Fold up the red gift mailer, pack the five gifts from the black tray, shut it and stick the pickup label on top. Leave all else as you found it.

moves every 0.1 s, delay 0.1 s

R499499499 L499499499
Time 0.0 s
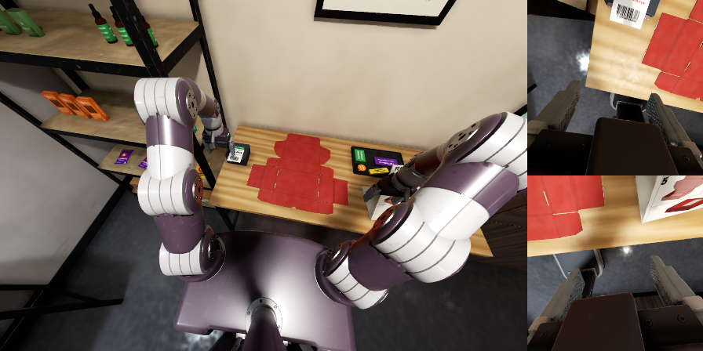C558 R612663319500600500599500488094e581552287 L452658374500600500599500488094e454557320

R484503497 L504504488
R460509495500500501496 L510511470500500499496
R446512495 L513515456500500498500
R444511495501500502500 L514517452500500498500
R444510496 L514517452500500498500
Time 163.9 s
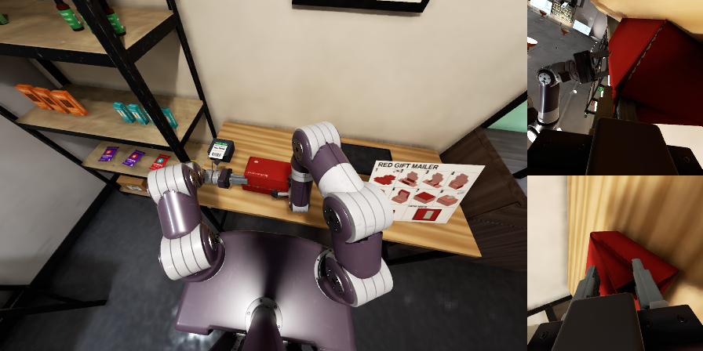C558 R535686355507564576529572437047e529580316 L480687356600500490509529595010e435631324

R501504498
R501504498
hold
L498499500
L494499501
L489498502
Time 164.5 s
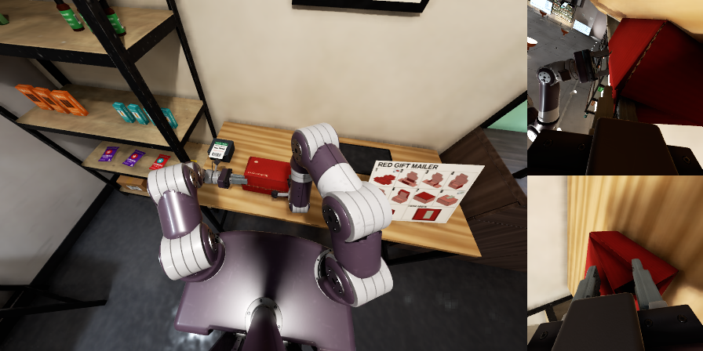C558 R534686355506564577529573438046e528581316 L479687356599500490509529595010e434631325

L485498503
L480499504
L479499504
L485499502
hold
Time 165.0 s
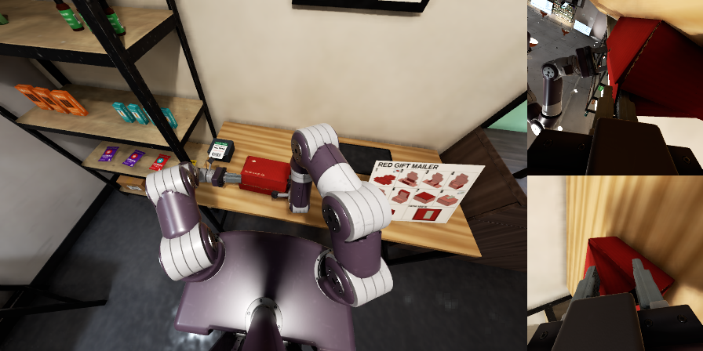C558 R535687354506564576529572437047e529581316 L470687358600500490509529595010e430633324

hold
hold
hold
hold
hold
L502498498
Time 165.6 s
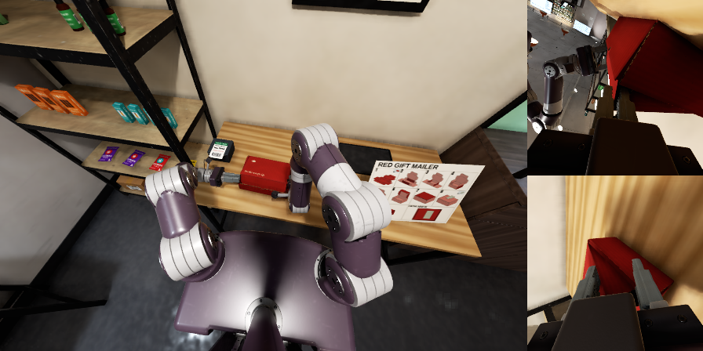C558 R535687354507564576529572437047e529581316 L470687358600500490509529595010e430633324

hold
L501499499
hold
hold
L496485511499503500496
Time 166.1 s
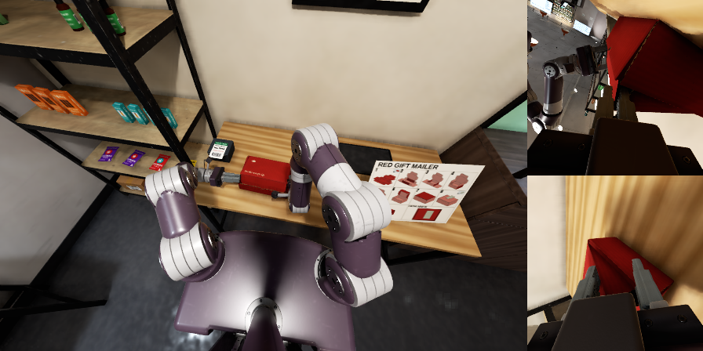C558 R535687354507564576529572437047e528581316 L470687358600500490509529595010e430633324

L494472523498506500490
L505471524497508501500
L520478517497507501500
L531491504499504500500
R502498499 L534505491
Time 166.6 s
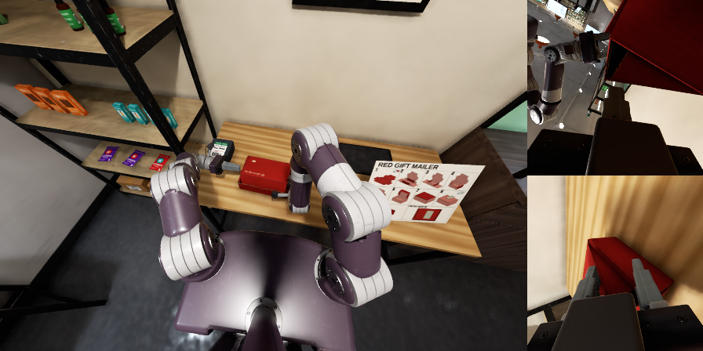C558 R535687354507564576529572437047e529581316 L474676367598501479520533592000e435630331

R506491497 L522513488505500498500
R511484496 L507515491511500498500
R512480495500501500500 L500515493513499497500
R511479494 L500514494513499497500
R511479494500501500500 L500513495512500498500
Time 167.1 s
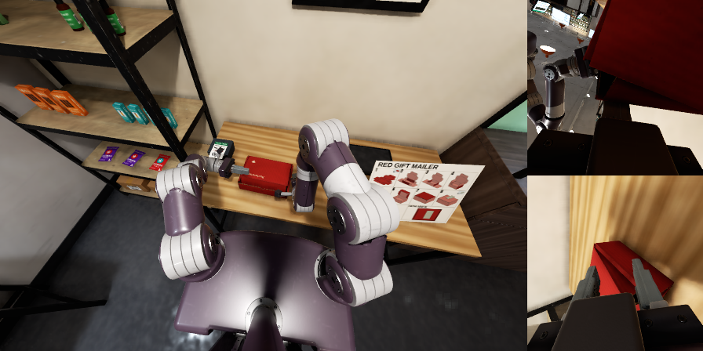C558 R538681353507564576529572437047e532575314 L481682364598500479521520596000e438633329

R512481494500502500500 L500513495510500498500e499509501
R508488496 L500511496509500498500
L500508496507500499500
L500507497506500499500
L500507498506500499500
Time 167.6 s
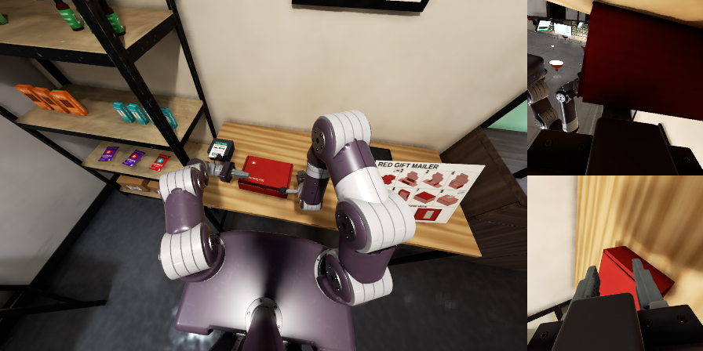C558 R542673351508564576527572436047e537567310 L481688362598500479521501598000e437638329

hold
hold
hold
hold
hold
hold
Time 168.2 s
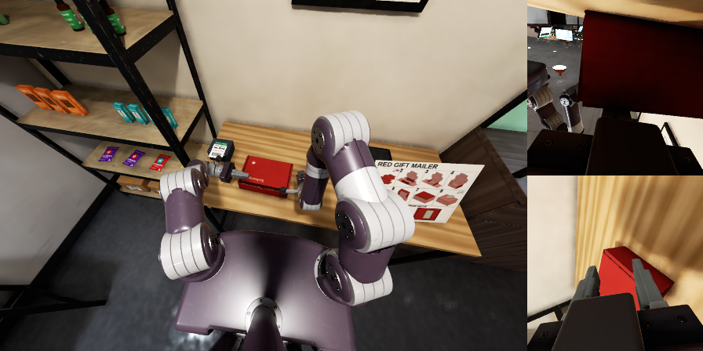C557 R542673352508564576527572436047e536568311 L480689363598501479521496598000e437639330

R500499501
hold
hold
R500500501
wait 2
R496500508503486493494 L493482502497500500500
R492500515506472487488 L484462505492499499514
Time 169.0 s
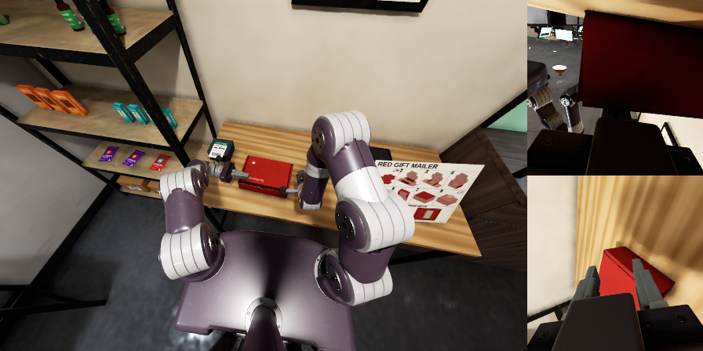C558 R542674354505563578536572440046e538569312 L480686363598501479521498598000e437636329

R492500515507467485500 L477462509484492497508
R493499513508466485494 L473476510475484495500
R493499512508466485500 L471488510470481493500
R493499512508467484494 L471495511470480493509
R492500512508466484500 L473498512470480493500
